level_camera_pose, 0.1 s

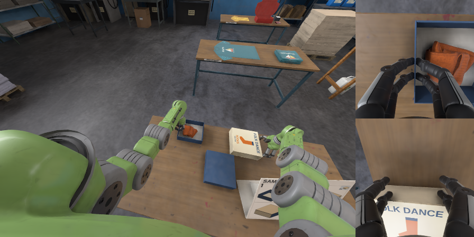R 614 802 354, 3 99 14, -21 14 -97, 105, tips 19 -60 147, 18 60 147, -18 60 147, -18 -60 147. L 11 812 531, 0 100 0, 97 0 -23, 0, tips 18 7 146, 18 -6 147, -18 -6 147, -18 7 146. Base. Camera 857, 0 79 61, 100 0 0
R654700339503599514479514403105t500500500i500500500m500500500r500500500 L503703383500600500597500477000t500500500i500500500m500500500r500500500 B500500500

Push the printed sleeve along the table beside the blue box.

R654700339503599514479514403104 Lt500487493i500520489m500519490r500481490 B500509500
